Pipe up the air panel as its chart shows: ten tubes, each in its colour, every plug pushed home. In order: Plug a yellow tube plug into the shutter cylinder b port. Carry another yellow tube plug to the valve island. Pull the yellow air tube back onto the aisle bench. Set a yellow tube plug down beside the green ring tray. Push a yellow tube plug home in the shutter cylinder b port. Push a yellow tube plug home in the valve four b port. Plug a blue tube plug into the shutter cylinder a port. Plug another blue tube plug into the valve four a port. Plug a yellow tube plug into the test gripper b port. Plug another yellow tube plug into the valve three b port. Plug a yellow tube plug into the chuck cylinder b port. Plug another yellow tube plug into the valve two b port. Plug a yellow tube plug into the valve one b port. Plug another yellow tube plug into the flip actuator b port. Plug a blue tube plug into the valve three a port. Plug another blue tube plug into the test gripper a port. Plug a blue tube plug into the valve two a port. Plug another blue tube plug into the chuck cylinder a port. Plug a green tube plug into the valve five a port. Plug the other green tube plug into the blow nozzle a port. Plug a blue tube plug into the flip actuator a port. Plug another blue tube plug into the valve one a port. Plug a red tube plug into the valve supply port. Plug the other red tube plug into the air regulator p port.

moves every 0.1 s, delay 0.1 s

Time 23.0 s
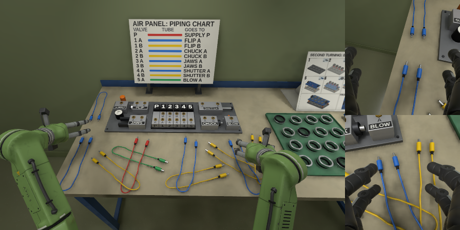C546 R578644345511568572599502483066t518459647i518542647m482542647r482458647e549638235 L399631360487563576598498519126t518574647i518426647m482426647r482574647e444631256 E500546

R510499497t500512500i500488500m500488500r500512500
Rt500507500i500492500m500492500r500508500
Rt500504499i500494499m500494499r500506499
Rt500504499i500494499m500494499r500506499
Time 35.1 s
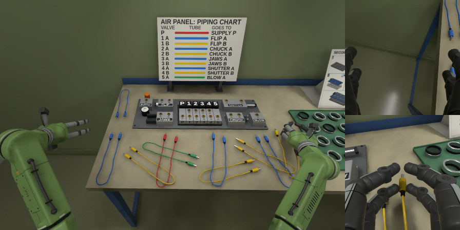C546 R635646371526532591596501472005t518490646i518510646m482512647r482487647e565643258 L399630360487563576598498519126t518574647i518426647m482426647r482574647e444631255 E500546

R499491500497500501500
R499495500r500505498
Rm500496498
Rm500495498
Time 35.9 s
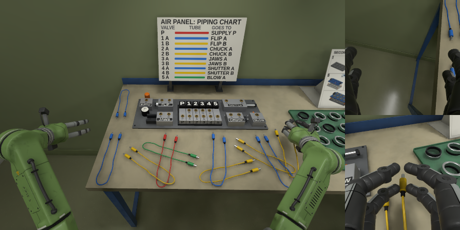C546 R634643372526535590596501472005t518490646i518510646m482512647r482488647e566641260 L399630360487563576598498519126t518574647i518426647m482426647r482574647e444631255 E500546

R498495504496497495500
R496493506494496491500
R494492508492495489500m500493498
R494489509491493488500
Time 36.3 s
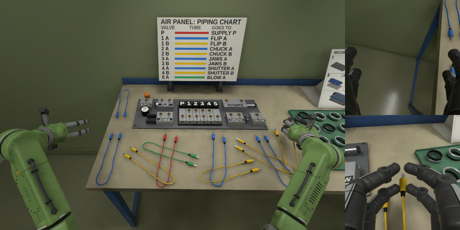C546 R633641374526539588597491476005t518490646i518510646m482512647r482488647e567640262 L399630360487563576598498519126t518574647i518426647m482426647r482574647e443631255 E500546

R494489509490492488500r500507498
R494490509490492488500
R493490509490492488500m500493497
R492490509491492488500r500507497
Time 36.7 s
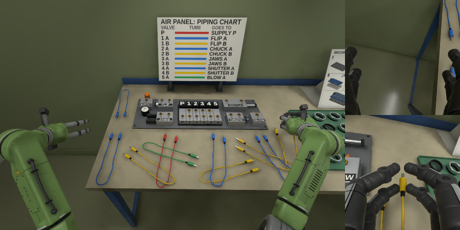C546 R630638378524547585595471489005t518490646i518510646m482512647r482488647e570637267 L399630360487563576598498519126t518574647i518426647m482426647r482574647e444631255 E500546

R493491509491492488500m500492497
R493492509490491489500r500508497
R493492508491491489500
R492493508491491489500r500508497
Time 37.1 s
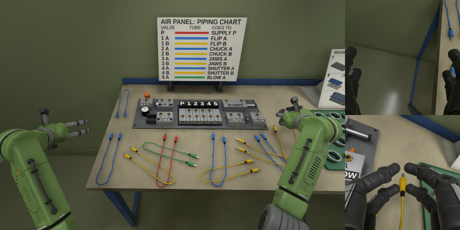C546 R627635382522554581589455506005t518490646i518510646m482512647r482488647e572634272 L399630360487563576598498519126t518574647i518426647m482426647r482574647e444631255 E500546

R492495508491490489500
R493494508491490488500m500492497
R492496508491490489500
R492497507491490489500r500509496
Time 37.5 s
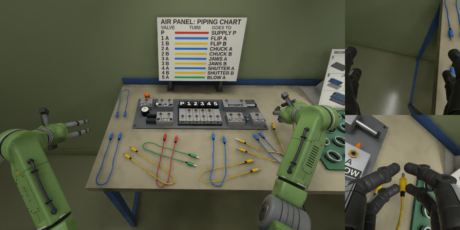C546 R624633386521562576577442527005t518490646i518510646m482512647r482488647e573629279 L399630359487563576598498519126t518574647i518426647m482426647r482574647e444631255 E500546

R492497506491489489500
R492498506492489490500m500491497
R492498506492489490500
R491498506492488490500
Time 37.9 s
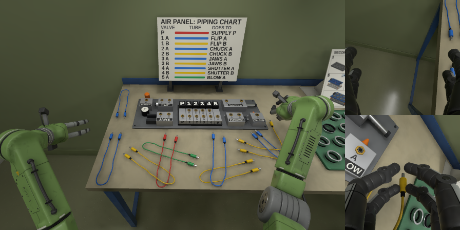C546 R621633389519567571564436543005t518490646i518510646m482512647r482488647e573627282 L399630359487563576598498519126t518574647i518426647m482426647r482574647e444631255 E500546

R491497506492488490500r500509496
R491497506492488490500
R491498506492488490500m500491496
R491498506492488490500r500510496
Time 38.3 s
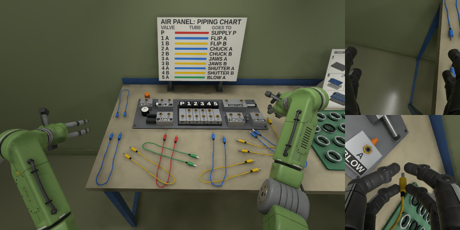C546 R617633392517573566545434560005t518490646i518510646m482511647r482488647e573624287 L399630359487563576598498519126t518574647i518426647m482426647r482574647e444631255 E500546

R491498505492488491500
R490498505492487491500
R490498505493487491500
R491498505493487491500m500491496
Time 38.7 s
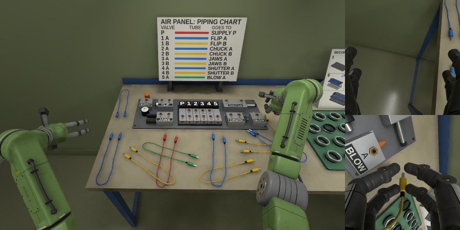C546 R613633394516578561523437574005t518490646i518510646m482511647r482488647e573621291 L399630359487563576598498519126t518574647i518426647m482426647r482574647e444631255 E500546

R491497505493487491500
R490498505493487492500
R491498505493487492500
R491498505493486492500m500491497r500511496
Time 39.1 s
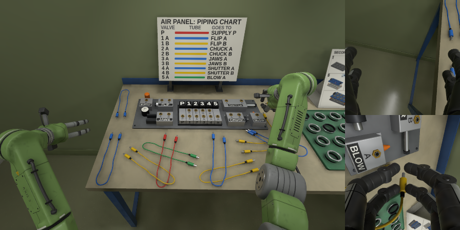C546 R609633396515582556501444583005t518490646i518510646m482511646r482488647e573618295 L399630359487563576598498519126t518574647i518426647m482426647r482574647e444631255 E500546

R491498505493486492500
R491499506493486492500
R491499506494486492500
R491498506494486493500
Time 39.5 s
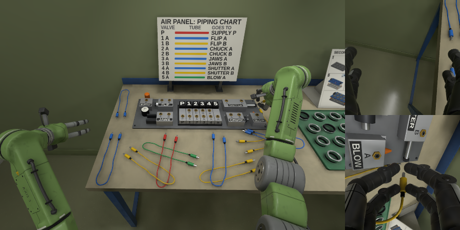C546 R605633399514586550475455585005t518490646i518510646m482511647r482489647e572613300 L399630359487563576598498519126t518574647i518426647m482426647r482574647e444631255 E500546

R491498506493486493500m500490496
R492498506494485493500e499493513 Le500499501
R492499506494485493500
R492499507494485493500
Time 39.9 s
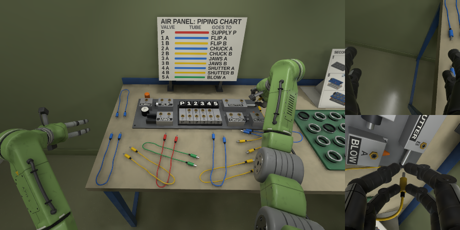C546 R602632401513588545455465582005t518490646i518510646m482511647r482489647e572610304 L399630359487563576598498519126t518574647i518426647m482426647r482574647e444630255 E500546

R492498507494485493500
R492499507494485494500
R493499508494485494500
R493499508495485494500
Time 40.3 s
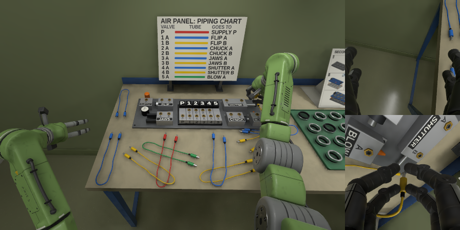C546 R598632404512591539435477573005t518490646i518510646m482511647r482489647e571605308 L399630359487563576598498519126t518574647i518426647m482426647r482574647e444630255 E500546

R493499509495485494500m500489496
R493499509495485494500
R494499509495484495500
R494500509495484495500
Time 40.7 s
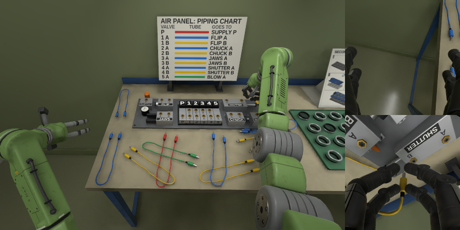C546 R596632408512593535419489558005t518490646i518510646m482511647r482489647e570600313 L399630359487563576598498519126t518574647i518426647m482426647r482574647e444630255 E500546

R494500509495484495500
R493501509495484495500m500490496
R493502509496485495500
R495508507496487496500
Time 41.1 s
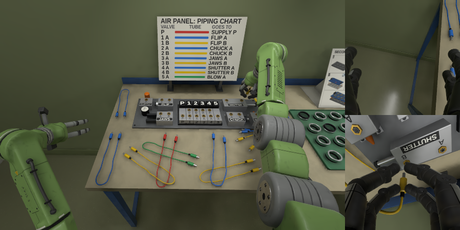C546 R593633412511595530407499538005t518490646i518510646m482511647r482489647e570592318 L399630359487563576598498519126t518574647i518426647m482426647r482574647e444630255 E500546

R496513505497491497500
R498515503499495499500
R499514500
R500509498
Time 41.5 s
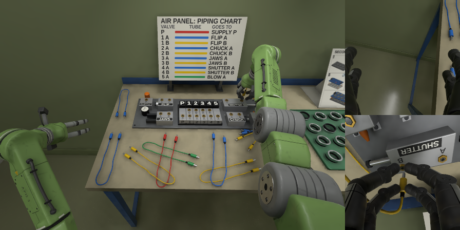C546 R592639415510596527404503527005t518490646i518510646m482511647r482489647e570588321 L399630359487563576598498519126t518574647i518426647m482426647r482574647e444630254 E500546

R500503498
hold
hold
hold
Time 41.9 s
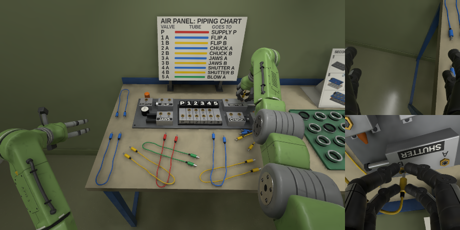C546 R592641415510596528404503527005t518490646i518510646m482511647r482489647e570589321 L399630359487563576598498519126t518574647i518426647m482426647r482574647e444630255 E500546

hold
Rr500511495
R500498498m500491496
hold
hold
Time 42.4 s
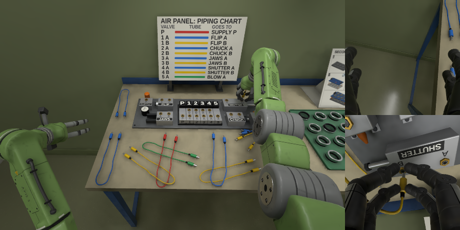C546 R592641415510595528404503527005t518490646i518510646m482511647r482489646e570589321 L399630359487563576598498519126t518574647i518426647m482426647r482574647e444630255 E500546

hold
hold
hold
Rr500510496
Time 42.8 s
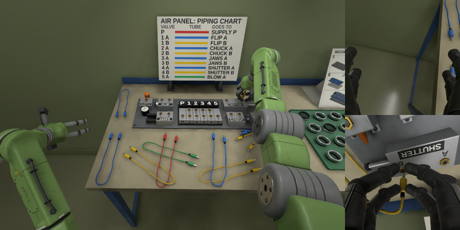C546 R592641415510595528404503527005t518490646i518510646m482511646r482489646e570589321 L399630359487563576598498519126t518574647i518426647m482426647r482574647e444630255 E500546

hold
hold
hold
Rm500494498r500507497
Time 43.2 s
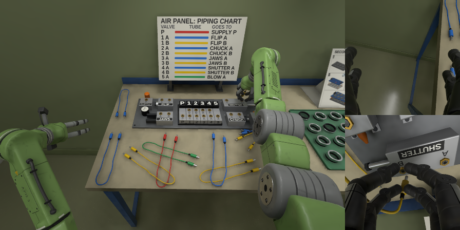C546 R592641415510595528404503527005t518490646i518510646m482507645r482494645e570589321 L399630359487563576598498519126t518574647i518426647m482426647r482574647e444630255 E500546

Rm500502501r500498501
Rm500503502r500496502
Rm500503501r500496502
Rr500497501
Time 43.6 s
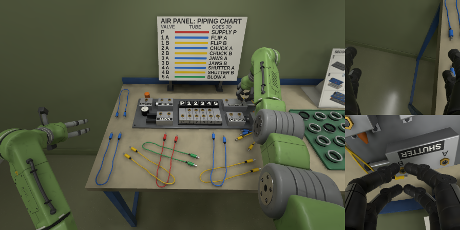C546 R592641415510595528404503527005t518490646i518510646m482509646r482492646e570589321 L399630359487563576598498519126t518574647i518426647m482426647r482574647e444630255 E500546

Rm500502500
hold
Rt500497500i500503500m500503500r500497500
R500493496501502500500m500503500r500497500
R501485493502505501500
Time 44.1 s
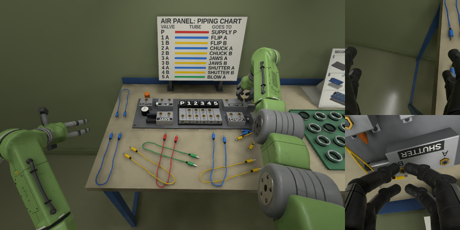C546 R592641415510595528404503527006t518489646i518511646m482511646r482489647e570589321 L399630359487563576598498519126t518574647i518426647m482426647r482574647e444630255 E500546

R503476490504509502500t500494500i500507500m500507500r500493500
R505471488505512503500
R507476488506514504500
R508484488505515505500
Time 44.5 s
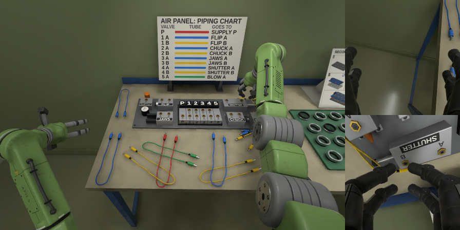C546 R593632412512594532408499538018t518483647i518517646m482517646r482483646e570593317 L399630359487563576598498519126t518574647i518426647m482426647r482574647e444630255 E500546

R508491488505515506500
R509492489505515506500
R509494490505515506500
R510493490506515506500
